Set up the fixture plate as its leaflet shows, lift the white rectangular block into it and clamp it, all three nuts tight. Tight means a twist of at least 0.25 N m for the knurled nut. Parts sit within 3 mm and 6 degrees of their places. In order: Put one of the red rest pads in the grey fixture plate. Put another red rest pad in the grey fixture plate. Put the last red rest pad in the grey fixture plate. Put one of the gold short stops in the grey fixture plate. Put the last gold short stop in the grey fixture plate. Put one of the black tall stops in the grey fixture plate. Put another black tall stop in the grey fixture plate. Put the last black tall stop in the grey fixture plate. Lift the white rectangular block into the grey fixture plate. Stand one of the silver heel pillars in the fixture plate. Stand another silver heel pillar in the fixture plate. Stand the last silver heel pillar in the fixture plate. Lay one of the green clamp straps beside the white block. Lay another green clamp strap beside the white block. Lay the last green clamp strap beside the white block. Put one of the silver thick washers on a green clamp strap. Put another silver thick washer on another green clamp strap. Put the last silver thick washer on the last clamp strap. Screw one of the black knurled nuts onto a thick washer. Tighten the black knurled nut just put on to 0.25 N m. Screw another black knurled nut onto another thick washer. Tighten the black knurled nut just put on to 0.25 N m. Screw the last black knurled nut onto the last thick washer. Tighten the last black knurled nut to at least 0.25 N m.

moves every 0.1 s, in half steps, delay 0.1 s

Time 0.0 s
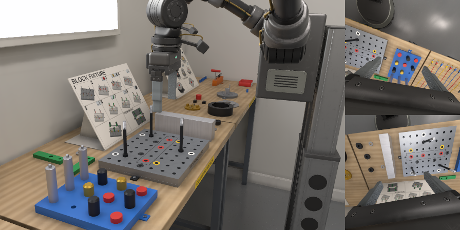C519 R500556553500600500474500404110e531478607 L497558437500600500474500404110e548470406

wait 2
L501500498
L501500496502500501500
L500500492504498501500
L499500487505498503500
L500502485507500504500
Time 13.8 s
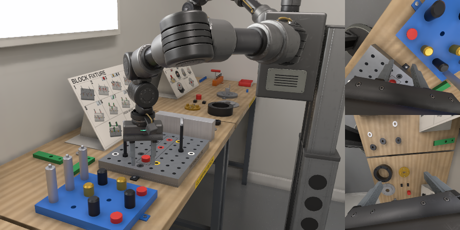C519 R522557646500600500403500524110e575474675 L481613460500600501401500485047e508517415

L503504416
L503510449
L500512477
hold
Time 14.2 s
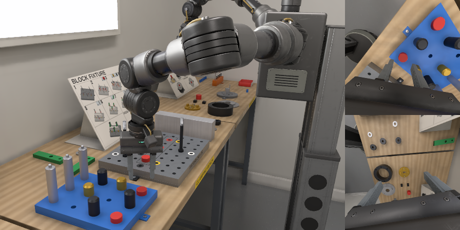C519 R522556646500600500403500524110e575474675 L481614444500600500401500485047e519519404

hold
hold
hold
hold
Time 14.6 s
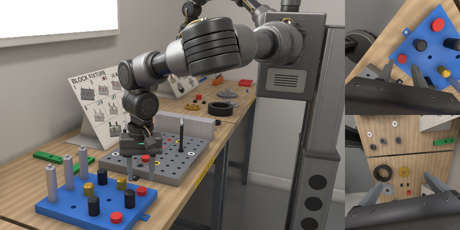C519 R522557647500600500403500524110e575474675 L481615444500600500401500485047e519520404

L501510498
L501520498
L503534497
L502542499
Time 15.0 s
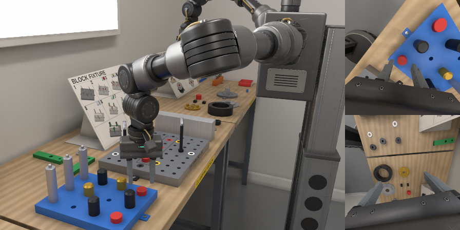C519 R522557647500600500403500524110e575474675 L481617443500600500401500485047e519521404

L502536499
L500524500
L500512500
hold
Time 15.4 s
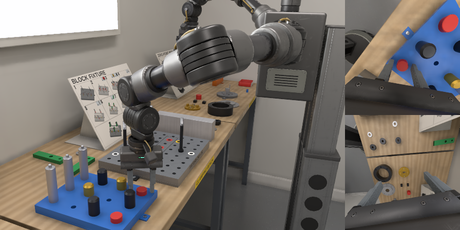C519 R522556646500600500403500524110e575474675 L481624443500600500401500485047e518524405

hold
L500500500500500500470
L500500500
hold
hold
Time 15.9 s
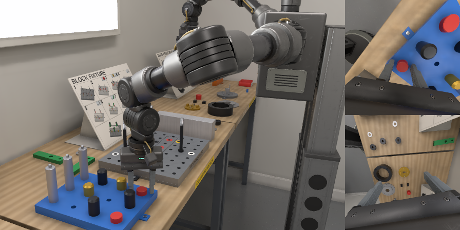C519 R522556646500600500403500524110e575474675 L481625443500600500401500485037e517524405

hold
hold
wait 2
L500486500
L500470500
